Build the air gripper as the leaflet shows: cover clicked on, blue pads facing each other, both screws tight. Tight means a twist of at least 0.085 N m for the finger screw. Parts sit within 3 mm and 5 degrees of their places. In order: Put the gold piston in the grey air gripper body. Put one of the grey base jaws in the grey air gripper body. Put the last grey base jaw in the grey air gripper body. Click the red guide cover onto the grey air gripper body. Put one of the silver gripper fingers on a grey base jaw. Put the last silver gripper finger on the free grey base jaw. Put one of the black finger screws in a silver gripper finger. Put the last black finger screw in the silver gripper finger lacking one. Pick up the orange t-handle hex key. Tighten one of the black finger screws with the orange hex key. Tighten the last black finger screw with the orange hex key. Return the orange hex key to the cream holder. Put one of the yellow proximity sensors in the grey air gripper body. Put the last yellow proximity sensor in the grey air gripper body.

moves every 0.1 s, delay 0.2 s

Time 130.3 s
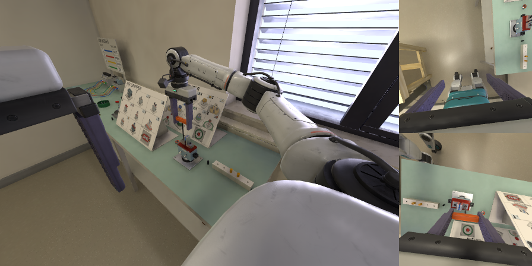C534 R482587389500600500417500556071e543537348 L460546271500600500564500576128e412495214 E450535

R500500500500447500500
R500500500500451500500
R500503500500470500500
R500506500500490500500
R500505500
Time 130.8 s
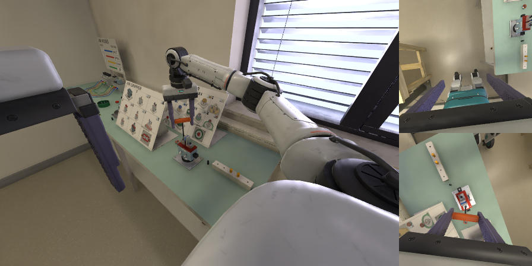C534 R482587389500600500406500466071e542536348 L460546271500600500564500576128e412495214 E450535

R500502500
hold
hold
R501502500500523500500
R501502500500546500500
R500502501500554500500
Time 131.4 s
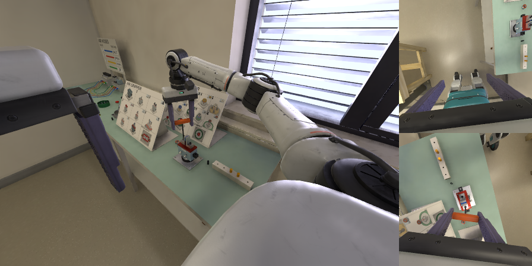C534 R482588389500600500407500462071e543537349 L460546271500600500564500576128e412495214 E450535

R500502501500554500500
R500502500500554500500e500499500
R501502500500555500500
R501502500500555500500
R500502500500555500500
